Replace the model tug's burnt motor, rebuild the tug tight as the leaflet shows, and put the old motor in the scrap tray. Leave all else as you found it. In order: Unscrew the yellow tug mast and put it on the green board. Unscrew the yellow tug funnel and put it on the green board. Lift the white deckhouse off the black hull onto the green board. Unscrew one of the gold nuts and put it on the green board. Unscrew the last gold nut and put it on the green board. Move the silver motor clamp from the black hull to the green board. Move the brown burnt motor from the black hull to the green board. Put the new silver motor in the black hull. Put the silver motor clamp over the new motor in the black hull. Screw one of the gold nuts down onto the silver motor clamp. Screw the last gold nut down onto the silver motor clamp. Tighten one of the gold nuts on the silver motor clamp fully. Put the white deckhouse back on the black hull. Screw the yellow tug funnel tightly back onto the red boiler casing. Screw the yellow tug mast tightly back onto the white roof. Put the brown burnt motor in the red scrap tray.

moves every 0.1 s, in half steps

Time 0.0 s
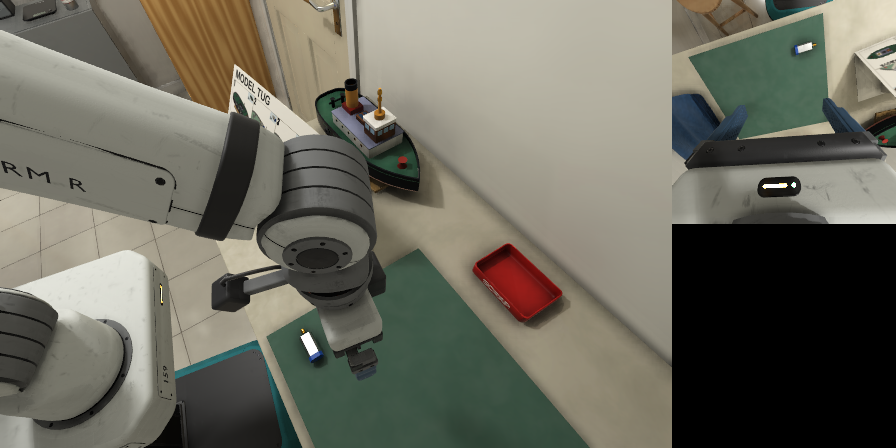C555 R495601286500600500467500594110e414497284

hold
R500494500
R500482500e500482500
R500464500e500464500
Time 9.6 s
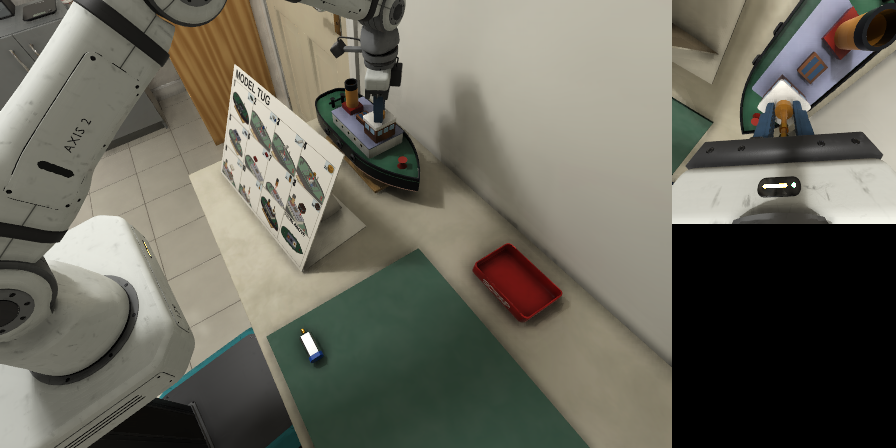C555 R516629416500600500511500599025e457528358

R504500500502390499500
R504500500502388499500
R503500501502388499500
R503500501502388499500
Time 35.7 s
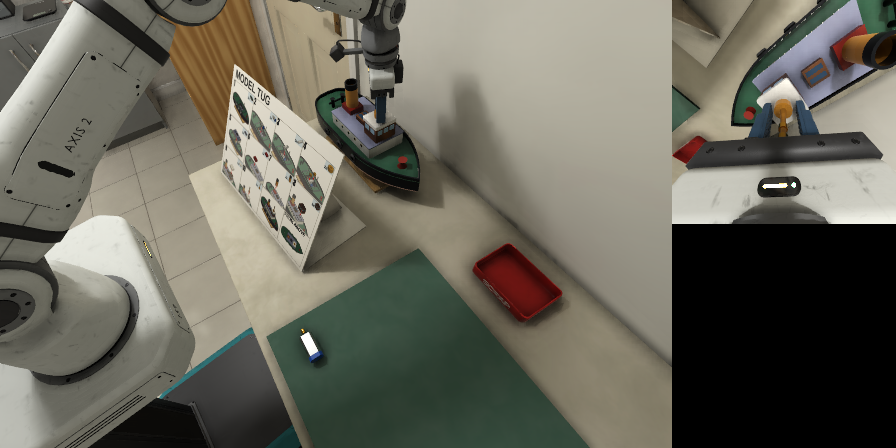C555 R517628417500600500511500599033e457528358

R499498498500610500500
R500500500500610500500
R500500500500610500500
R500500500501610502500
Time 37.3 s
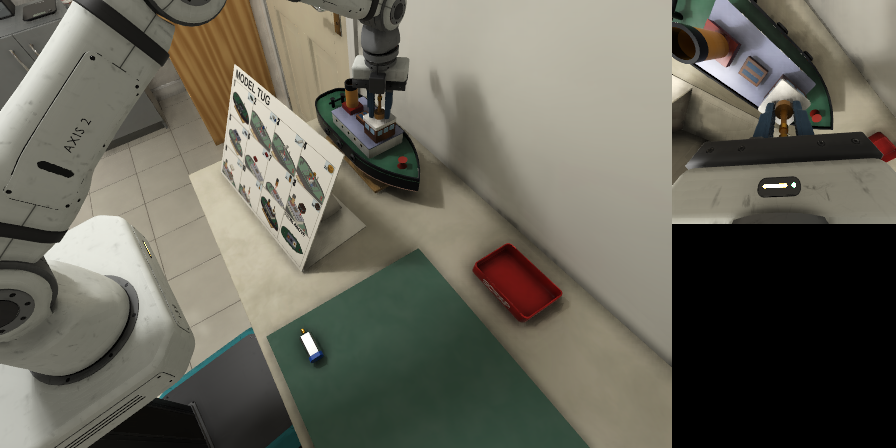C555 R517628417500600501597500474025e457528358

R502498499499472498500
R502498499499446498492
R502498499500418500500
R502498499500400500500
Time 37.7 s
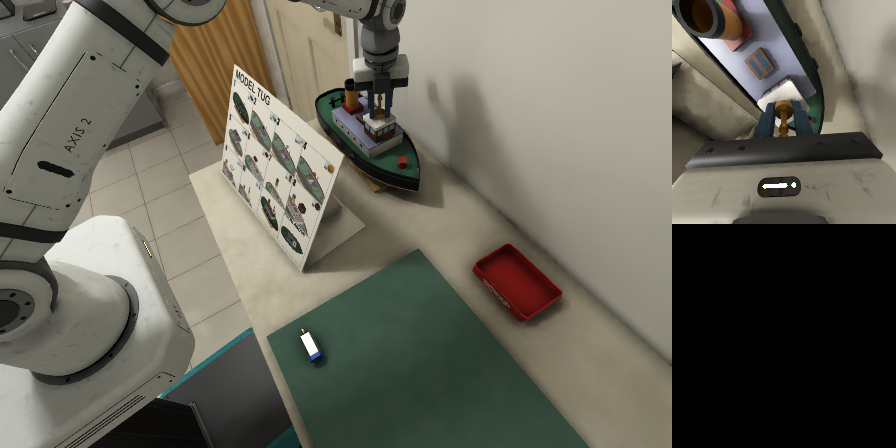C555 R516628417500600500600500509025e457528358

R502498499502392499500
R502498499502390499500
R502498499502388499500
R502498499501388497500
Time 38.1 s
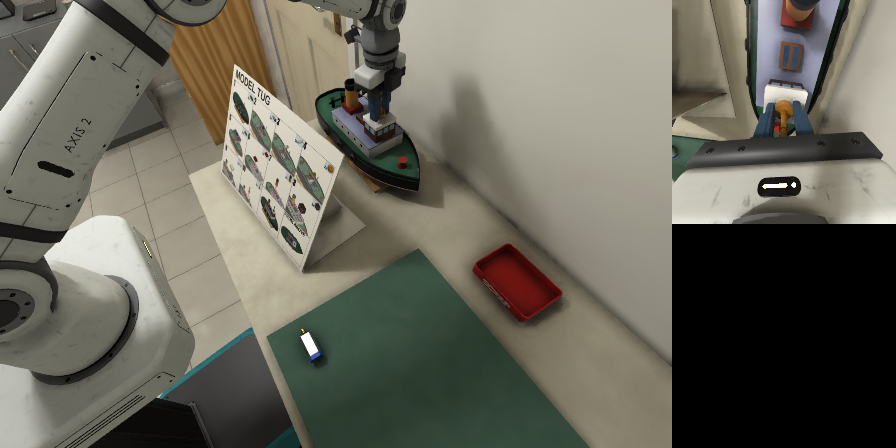C555 R516628416500600500565500576025e457528358

R503498501501388497500
R503498501502388499500
R503498501502388499500
R503498501502388499500
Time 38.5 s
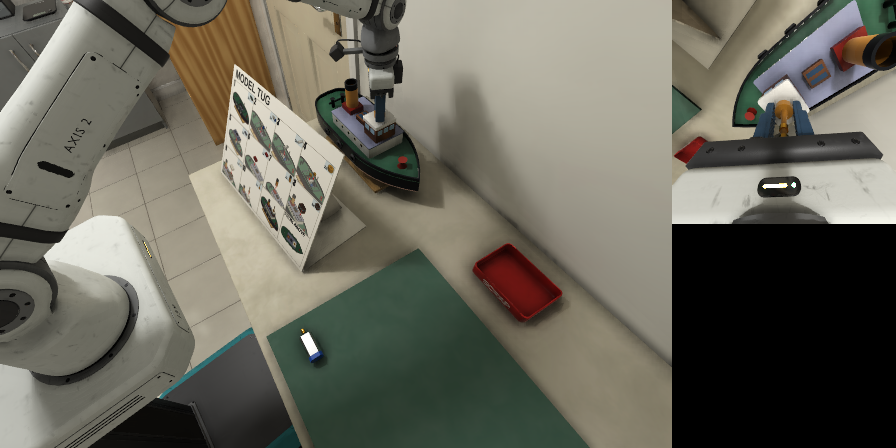C555 R516628416500600500492500600025e457528358

R503498501502388499500
R503498501502390499500
R503498501502390499500
R503498501502388499500
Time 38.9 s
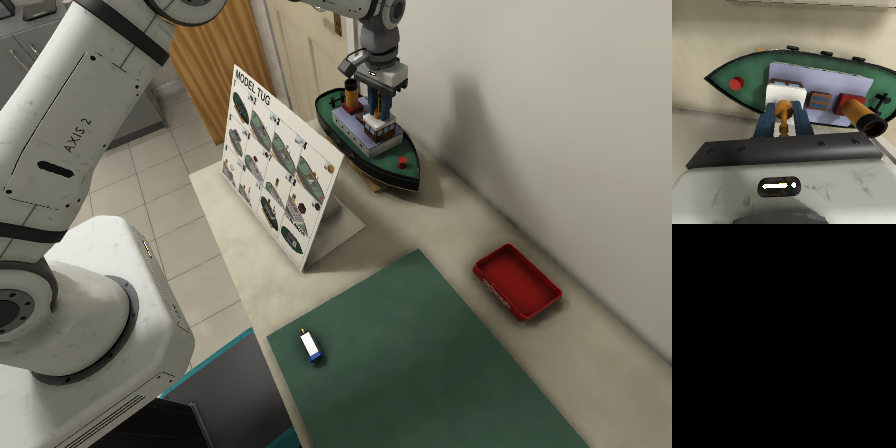C555 R516628416500600499431500572025e457528358

R503498501503388501500
R503498501503388501500
R503498501503388501500
R503498501502388499500
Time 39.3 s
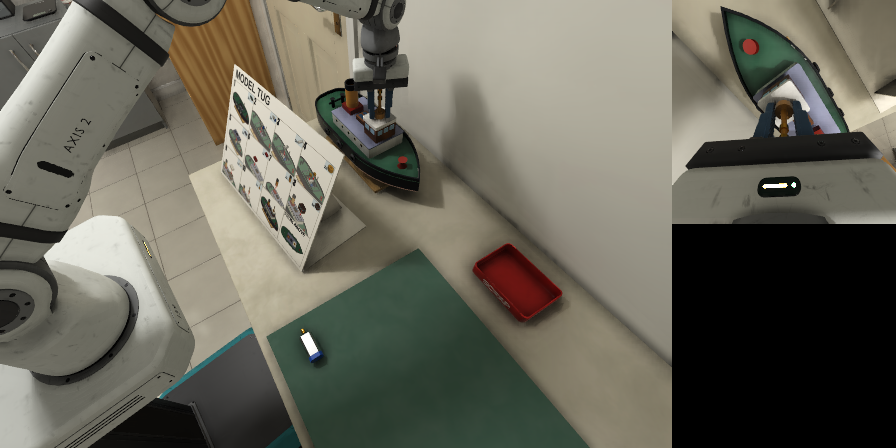C555 R516628416500600500400500491025e457528358

R503498501502388499500
R501498502502388499500
R501498502502390499500
R501498502502390499500
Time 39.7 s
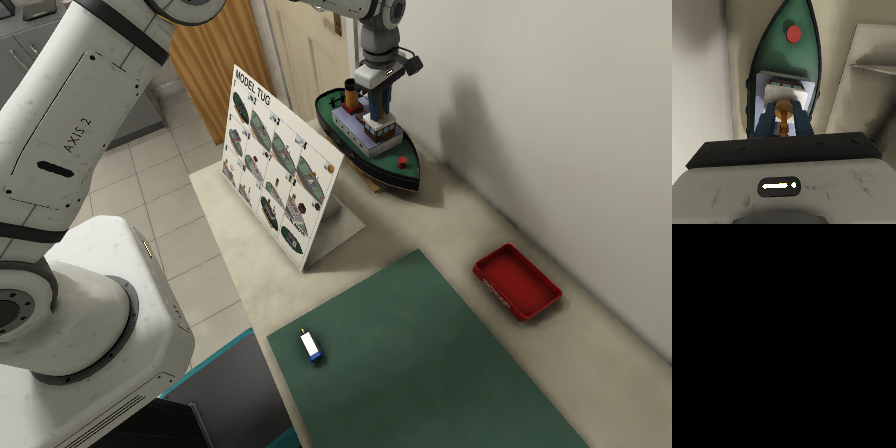C555 R517628416500600500429500430025e457528358

R501498502502390499500
R501498502502392499500
R501498502502406499500
R500498500500426500500
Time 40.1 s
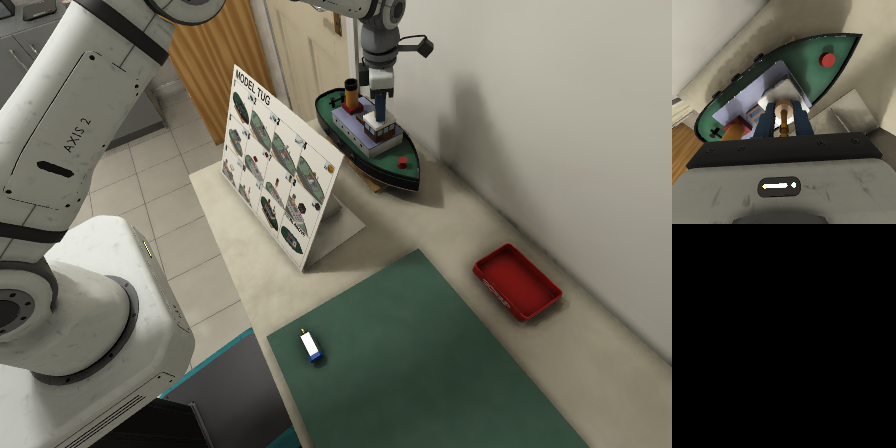C555 R517628416500600500505500400025e457528358

R500496500500458500500
R500496500
R500496500
hold
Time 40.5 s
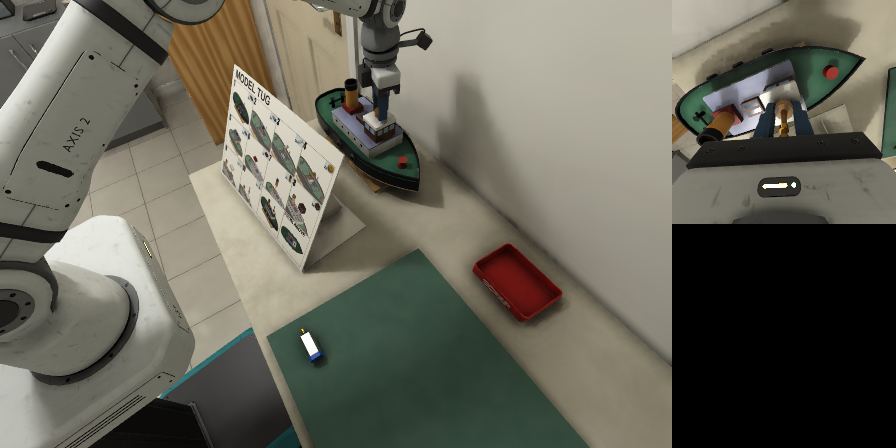C555 R517627417500600500523500403025e457527357

hold
R500484500
R500470496500502500500
R505462481500516500500
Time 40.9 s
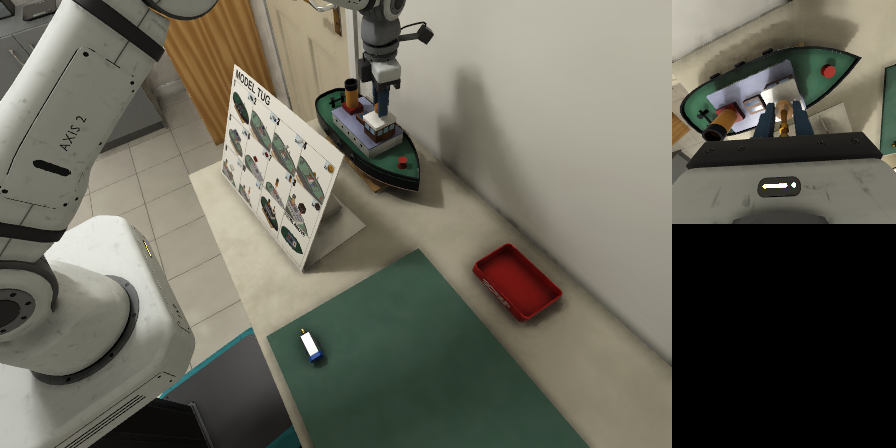C555 R517623416500600500522500402025e456526357

R508470460500534500500
R518492435500560500500
R525516413499580503500
R529536401499590503500
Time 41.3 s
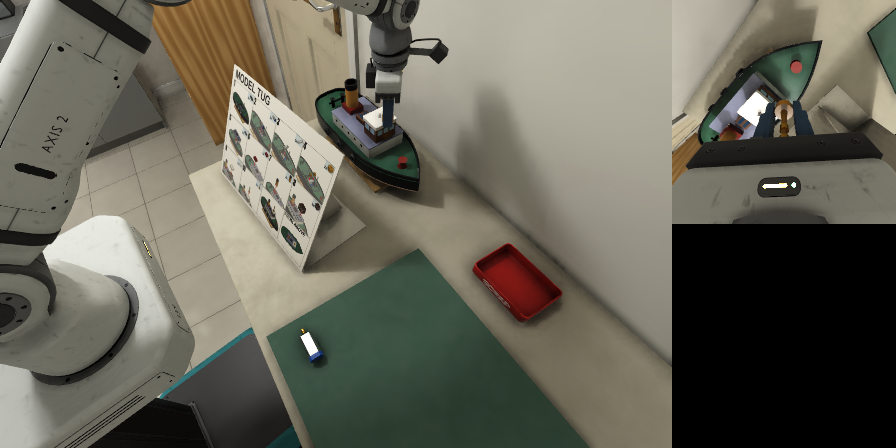C555 R521623402500600500476500403025e457520350

R528544399498592501500
R526548400499592498500
R526546400499592498500
R528548399500592500500
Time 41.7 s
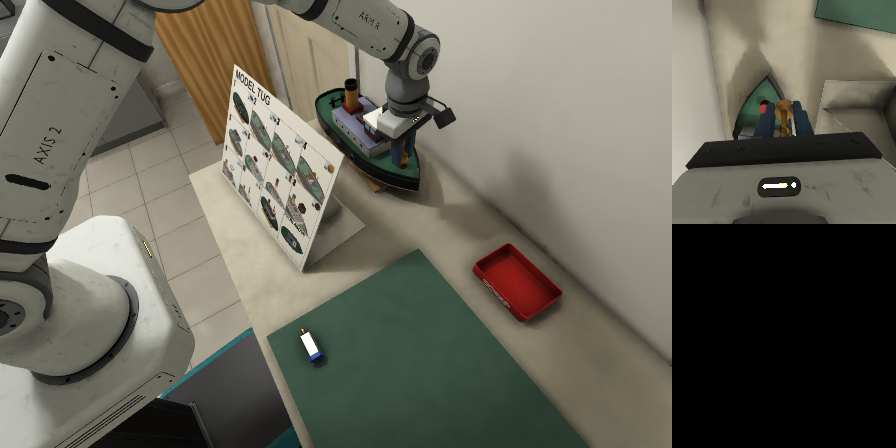C555 R525632384500600501427501432025e463518341

R528548399498592501500
R528550399498592501500
R526548400498592501500
R528546399500592500500
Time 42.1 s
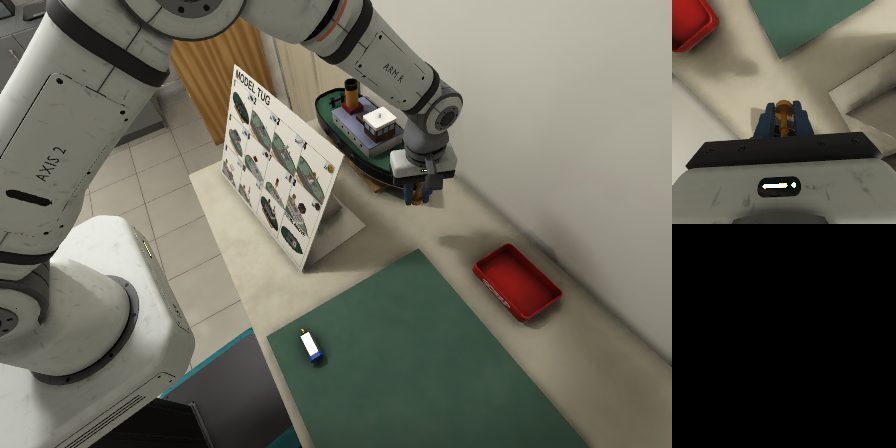C555 R532643360500600500400500500025e469520332

R528548399500592500500
R528548399500592500500
R526548400498592501500
R526546400498592501500
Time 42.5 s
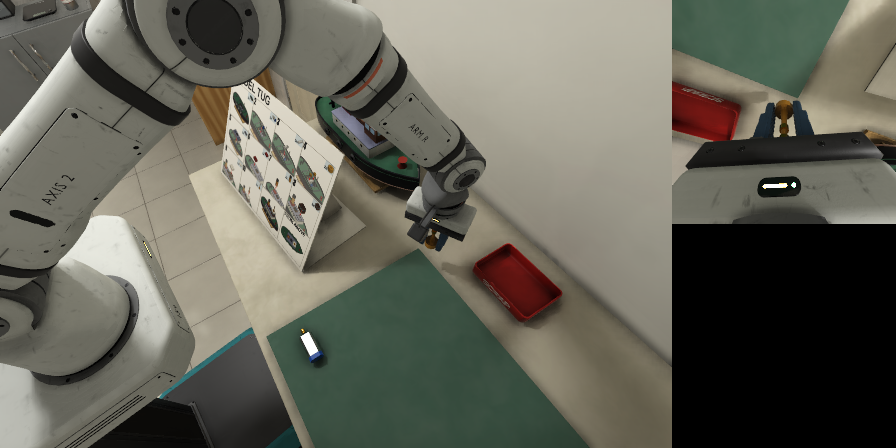C555 R537653339500600500421499561025e476524322

R529548401500592500500
R527546404499590498500
R525544409498584501500
R517540433498562501500
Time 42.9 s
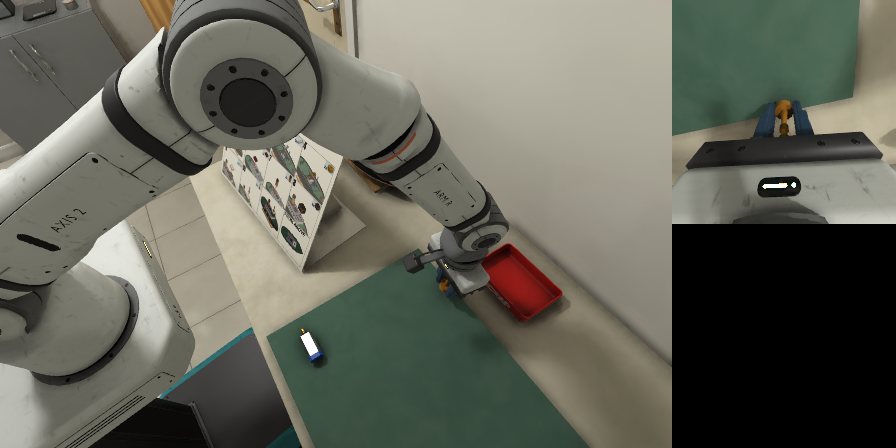C555 R542663320499600500471500596025e483531312

R511536462500538500500
R504528483499516498500
R500520494
R499510498
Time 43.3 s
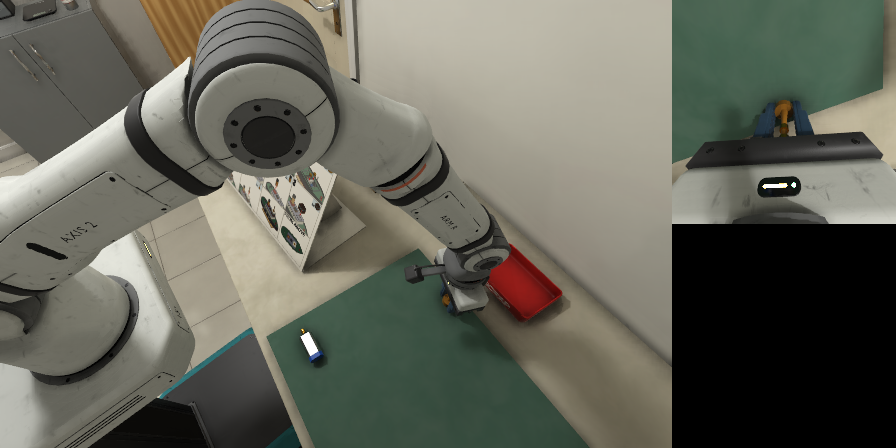C555 R543668317500600500482500598025e486536309

hold
hold
R500500500
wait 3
R500500500500500500521
hold
hold
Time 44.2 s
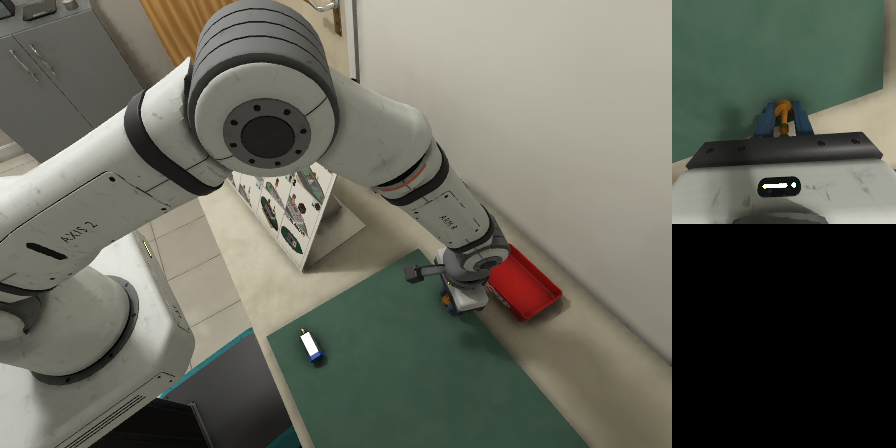C555 R543668317500600500482500598025e486536309

hold
hold
hold
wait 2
R500486500
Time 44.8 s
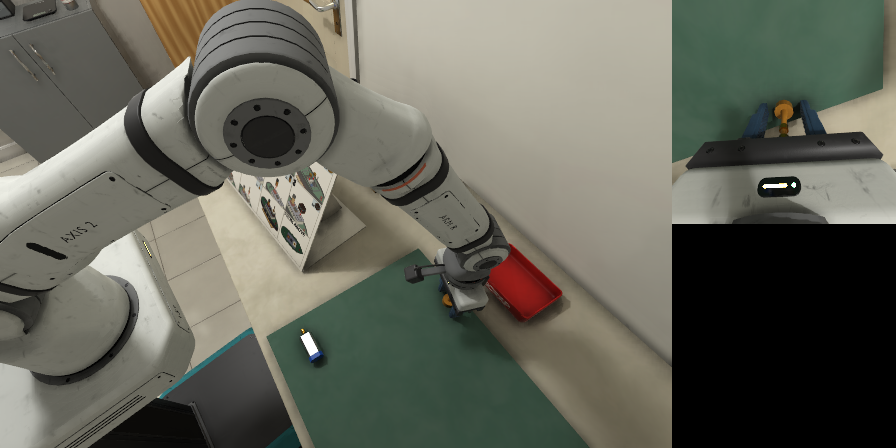C555 R543668317500600500482500598046e486536309

R500470500
R500438500
R497416503500502500500
R494400517500508500500
